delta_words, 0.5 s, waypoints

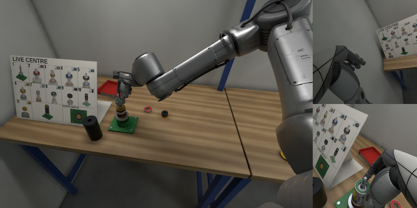R -151 402 478, -37 92 -14, -35 0 94, 16, tips 15 27 134, 17 73 135, 7 47 74, -11 44 65. L -629 56 117, 0 100 0, 34 0 -94, 104, tips 9 10 133, 25 -112 135, 7 -113 135, -11 -113 131. Base. Head -20 41. Camera 557, 0 66 75, 100 0 0

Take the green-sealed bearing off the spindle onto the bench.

R right 12 up 59 away 4 close 15t500514497i502483495m500500495r500501496 L near 1 tipaway 0 B500500500
